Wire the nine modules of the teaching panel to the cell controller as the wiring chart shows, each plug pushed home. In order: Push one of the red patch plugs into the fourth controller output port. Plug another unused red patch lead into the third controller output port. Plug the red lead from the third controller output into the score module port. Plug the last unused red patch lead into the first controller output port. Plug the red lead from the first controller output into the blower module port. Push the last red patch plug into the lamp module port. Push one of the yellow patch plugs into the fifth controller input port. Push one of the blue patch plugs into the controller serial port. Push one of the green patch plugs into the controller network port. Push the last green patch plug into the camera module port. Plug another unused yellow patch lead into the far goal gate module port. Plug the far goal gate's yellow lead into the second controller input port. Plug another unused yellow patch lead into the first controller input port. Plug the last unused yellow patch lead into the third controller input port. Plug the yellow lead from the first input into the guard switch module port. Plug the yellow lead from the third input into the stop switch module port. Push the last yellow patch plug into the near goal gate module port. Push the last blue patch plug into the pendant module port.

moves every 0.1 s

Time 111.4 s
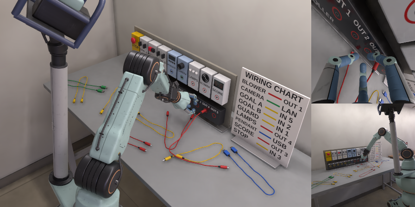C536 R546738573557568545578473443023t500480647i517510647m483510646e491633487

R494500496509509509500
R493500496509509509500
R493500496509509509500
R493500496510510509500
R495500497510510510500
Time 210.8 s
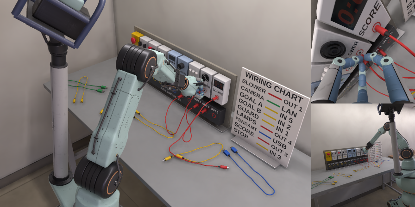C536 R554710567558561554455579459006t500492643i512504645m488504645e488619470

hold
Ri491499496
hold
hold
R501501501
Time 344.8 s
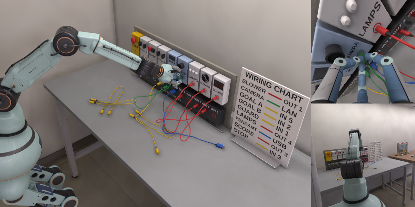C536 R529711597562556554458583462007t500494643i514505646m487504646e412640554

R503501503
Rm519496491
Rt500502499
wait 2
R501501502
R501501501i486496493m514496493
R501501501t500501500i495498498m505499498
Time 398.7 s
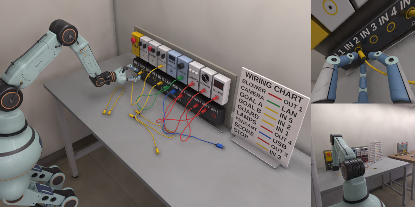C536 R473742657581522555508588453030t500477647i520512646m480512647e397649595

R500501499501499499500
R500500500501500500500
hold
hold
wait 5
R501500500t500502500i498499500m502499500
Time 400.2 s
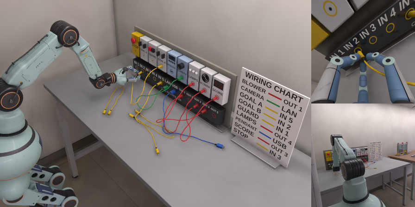C536 R473742656581521556509588454016t500484647i515508647m486508647e398650595

Rt500505500i496498500m505497500
Rt500505500i496497500m505497500
Rt500503500i495497500m505497500
Rt500499500i500500499m505497500
R500498502t500502499i498498499m502499499
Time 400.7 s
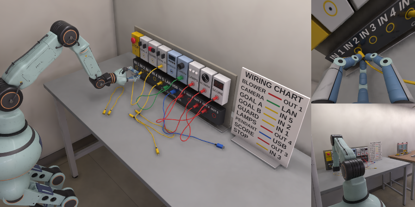C536 R473742656580521556509588454009t500487647i513507647m491505648e398650595

R500497503t500512494i486492491m513493491
R500496503t500521489i474485483m523487482
R501496504t500525484i468482474m529483474
R503498504i469482475
R505499504
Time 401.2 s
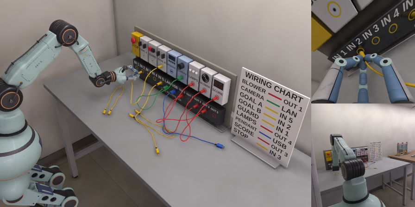C536 R473740658580521556509588454003t500491646i510507646m494504645e397649595

hold
hold
R503499502
hold
hold
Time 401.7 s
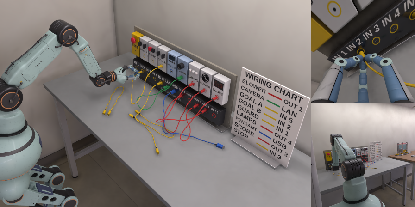C536 R473740658580521556509588454002t500491646i510507646m494503645e397649595

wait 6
R503500503
R503500504
R504500505
R506500506
R507500507
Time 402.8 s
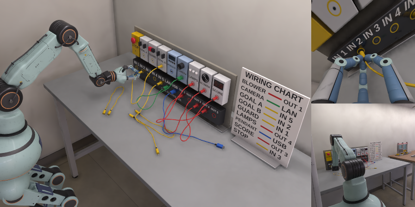C536 R473740659581521555509588454002t500492645i510507646m494503645e397650596

R509499509
R510499510t500520488i473483480m524486481
R511500510t500516491i478486485m520488486
Rt500514492i480487487m518490488
Rt500510494i485490491m513493492
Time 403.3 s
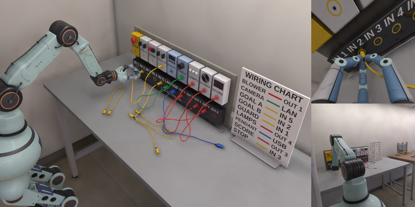C536 R474740660581521555509588454003t500490646i510507646m494503645e397650596

Rt500506497i490493495m508496496
Rt500504498i493495497m505498498
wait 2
R503501502
R499501499
R499501499
hold
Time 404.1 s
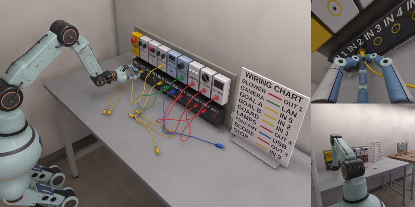C536 R474740660581521556509588454005t500489647i511507646m493503645e397650596

Rt500507496i491494495m508497496
Rt500508496i490494494m509496495
Rt500509496i489493494m510495495
Rt500509495i488493493m511495494
hold
Rt500504497i492496495m505498496
R500501500t500495499i502501498m495504499
Rt500488500i508505500m488509501
Rt500488501i510506501m486510502
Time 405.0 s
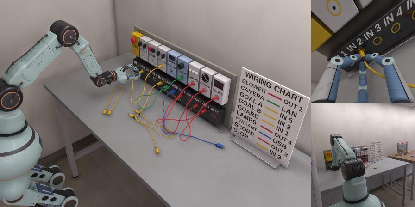C536 R474741659580521556509588454016t500483646i514508645m487507645e397650596

Rt500491501m489507502
Ri504502501m495503501
Rt500499500
hold
R500499500
R498493498
R494486495t500501500i498499499m502499499
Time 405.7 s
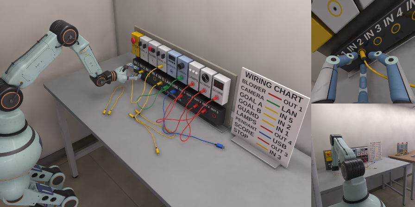C536 R474739659581521556509588454031t500476646i520512647m480512647e397649595

R490479490501503501500i499500500m501499500
R487478486503506502500i499499500
R487484484505510503500t500503499i495497498m505497498
R488491484506514504500t500500501i499500500m501500500
R489496484506516504500t500503499i496498498m504498498
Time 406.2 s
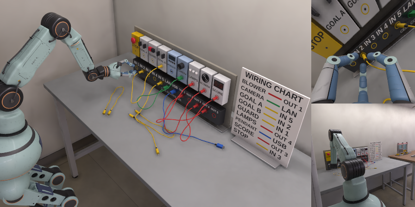C536 R467730651587521545499591459024t500479646i517510646m483510646e390639593

R490497485507517503500t500499501i501501501m498501501
R490498485507517503500t500503499i497498499m503498499
R490498485506517503500t500499500i502501501m498501501
R490498484506517503500t500503499i497498499m503498499
R491498485506517502500t500499501i501501501m498501501
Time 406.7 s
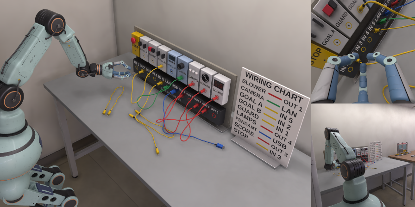C536 R462729642595522520483595474023t500480646i516510646m484510646e383637596

R491497486507517502500t500503499i497498499m503498499
R490497487507517502500t500501501i500500501m500500501
R490496487506517502500t500503499i497498499m503498499
R491496487506517502500t500499501i501501501m498501501
R491498486507517502500t500503499i496498499m503498499
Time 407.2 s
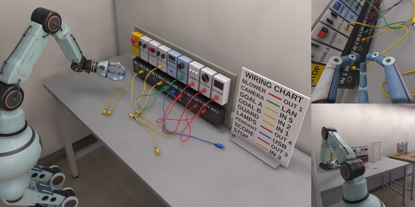C536 R457727634597525493474596493018t500482646i514508646m485508646e379636599

R491499486507517502500t500500501i501501501m499501501
R490502486506517502500
R490505485505517502500t500499500i501500500m499500500
R490507484504516503500i501500500m500500501
R491507484504516503500
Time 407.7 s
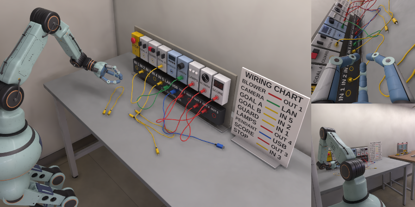C536 R451729625589531467471595512019t500482646i514508646m485509646e377637601

R491508484505517503500
R491507485505517503500m501499499
R491506485505517503500t500503499i496497498m505497497
R492506485505518503500t500499500i501500500m500500499
R492506485504517503500t500502499i497498498m504498498
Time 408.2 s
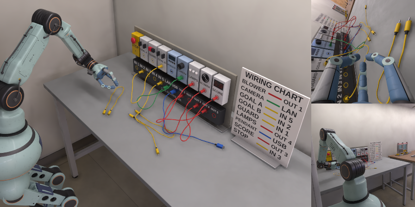C536 R446733615573540444473592530015t500483646i513507645m488507645e378639602

R492506485504517504500t500504498i494497497m506497497
R492506486504517504500t500507497i491495496m509495496
R493506487505517503500t500499501i502502502m497502502
R493506487505517503500t500498502i502501502m498501502
R493505486504517504500t500496503i506504504m493504504
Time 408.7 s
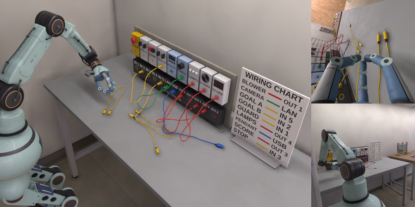C536 R441736607550549428480587546010t500485645i511506645m490506645e382641601

R493505487504517504500
R493505487504517503500i503502501
R494505487504516503500
R494505486504517504500
R494506487504517505500
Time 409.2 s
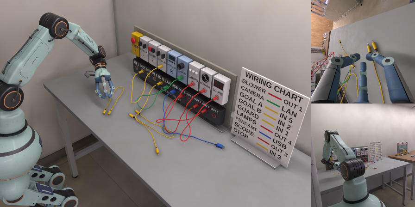C536 R436739600522557421491582557017t500483647i514508646m486508647e387642599

R494509488503516504500
R495515490502513503500
R497521492502509503500
R499520495501505502500
R500516498
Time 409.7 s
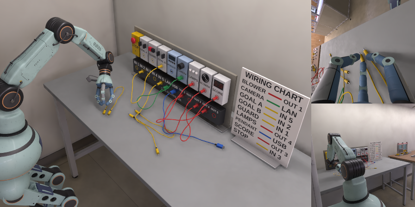C536 R433748595502561421498579561017t500483647i515508646m486508647e393647598

R500509500
R500503500501500500500
hold
hold
hold
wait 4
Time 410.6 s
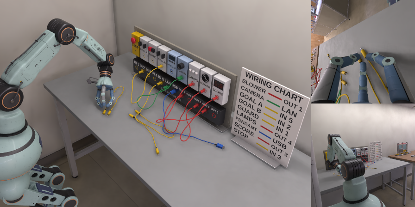C536 R433750595501562421498579562017t500483647i515508646m486508647e394649598

R501501491500501500500
R502502483500502500500
R501504484
R500507490
R500508496
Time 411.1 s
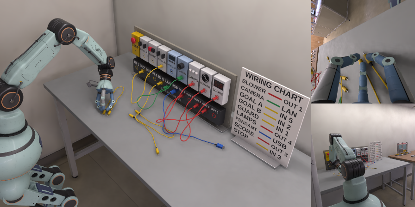C536 R434752589500562421500579562017t500483647i515508646m486508647e395648596

R499509500
R499508501
R499507501
hold
Ri500503501
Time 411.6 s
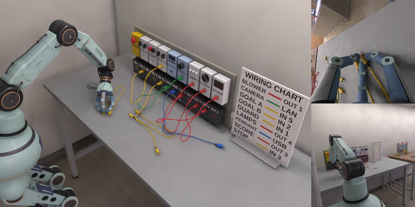C536 R433755589500562421499579562015t500483647i514505645m486504646e396650597

R500503499m500505501
Ri500505502
Rm500506501
Ri500506502m500507501
Ri501507502m500508501
Ri501508502m500509501
hold
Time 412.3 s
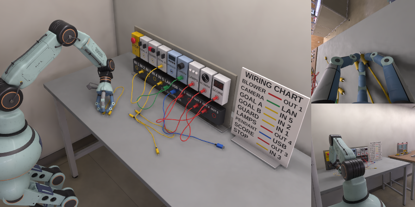C536 R433755589500562421500579562015t500483647i513505646m486505646e396650597

Ri501509503m501510502
Ri501509503m501510502
Rt500503500i499505502m503506502
Rt500504498i497501499m503502499
Rt500507497i492498496m508499497
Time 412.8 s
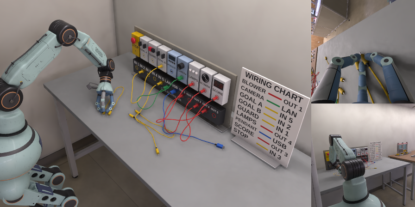C536 R433755589500562421500579562013t500486646i513505646m486505646e396650597

Rt500508496i488496494m511497495
hold
Ri490498496
hold
hold
R500493499
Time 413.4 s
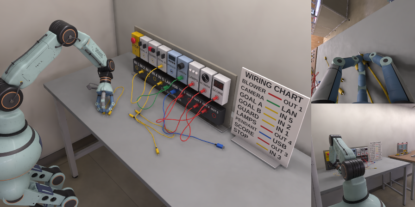C536 R433756589500562421499579562007t500490644i511503645m488503645e396650597

R500485500
R500477503500496499500
R500475507500492500500i490497495m510498495
R501480511500487500500t500501500
R502489514500484500500
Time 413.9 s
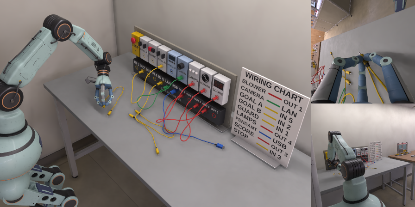C536 R434745591509562422493578562006t500492643i512503645m488504645e391642595

R502494515500483501500i489498495
R502495515500483501500m509498496
R503495515500482500500
R503495514500482500500
R503496515500482501500
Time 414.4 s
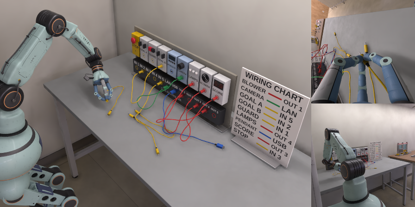C536 R436742600534562429472578556006t500492644i511503645m488504645e384637596

R503496516499482501500
R502495516499483501500
R503495515500483501500
R503495515499482501500
R503495516499482501500
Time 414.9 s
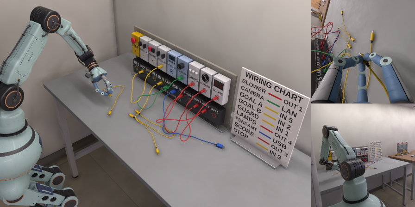C536 R438740609554562443454578542006t500492644i511503645m488504645e379633596

R503495518499482501500
R504495517499483501500
R504494518498483501500
R504494518498483500500
R504495517498482500500
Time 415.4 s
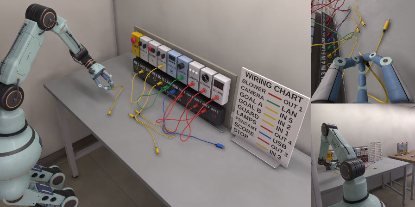C536 R441737619569562461442578522006t500492644i511503645m488503645e375630595

R505495517498482501500
R505496517497483501500i489499495
R506497518497483500500
R507498518497482500500
R506500517496482500500
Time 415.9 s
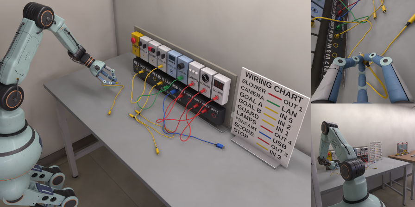C536 R444735630577561483438578497005t500492644i511503645m488503645e374627593

R506501518496483500500m510498496
R507502519496483500500m510498495
R508502520495483500500
R508502520495483500500
R509502520495483500500
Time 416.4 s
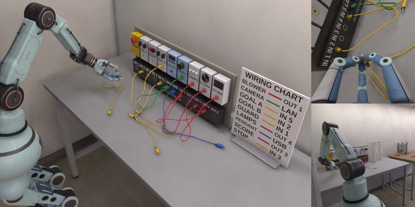C536 R448736641580560502443576470005t500492644i511503645m488503645e375628592

R509503520495483499500
R509503521495483499500
R509503521495483499500i488498495
R509503521494483498500
R510503521494484497500
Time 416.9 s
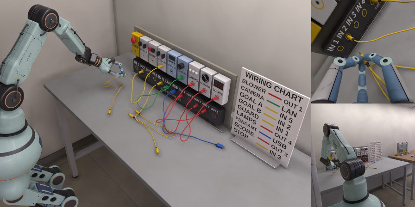C536 R453737653577560521458573445005t500492644i511503645m488503645e379631593

R511503521494484497500
R512502522494484498500t500500501i489499495m510498496
R514501521496488498500
R517501519498493499500t500499500i490499495m509499496
R515501516499496500500t500498500i491500496m508500497
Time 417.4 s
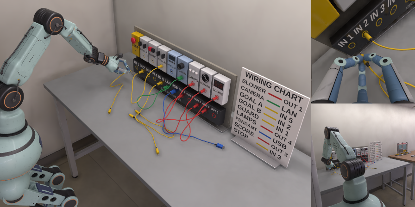C536 R461739665573560533476568431005t500492644i511503645m488504645e383636596

R512501511t500497501i493501497m506501498
R507500505t500499500i496500498m505501498
R502500502t500497502i501503501m501503501
Ri501503501
Ri500503501m502503501
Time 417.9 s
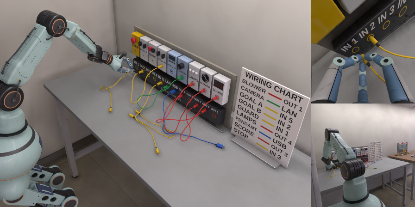C536 R464739668573560534477568430011t500488646i513506646m487506646e385638597

Ri499502501
hold
Rt500499500i499500500m500499500
hold
Ri500499499
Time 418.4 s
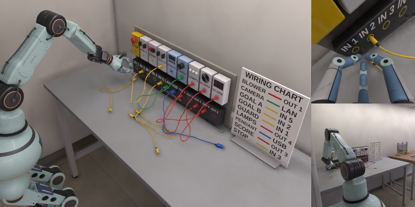C536 R464739668573560534477568430011t500487646i512507646m488507647e385638597

hold
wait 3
R499500498503501501500
R499501497506501502500t500499500i501501500m499500500
R499502495509502504500
R498503494511502506500t500498500i502501500m498501500
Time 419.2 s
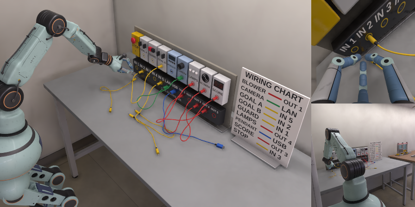C536 R463739667571559537473572437012t500486646i512507646m488507647e385637595

R498502493513503508500
R498502492514503510500t500498500i502501500m498501500
R499503492513503511500
R498506492512504511500
R498514495509503508500
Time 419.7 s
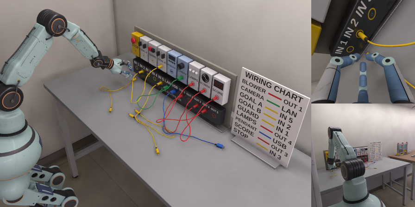C536 R462741663563561548456579457017t500484646i514508646m486508647e388635591

R499521497504502504500
R500521499502501502500
R501515500
R500509500
hold
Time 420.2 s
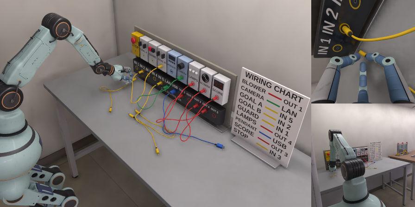C536 R462750662561561549452579462017t500484646i514508646m486508647e391640593

hold
hold
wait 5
R509501507
R517502514500499500500
R515506513
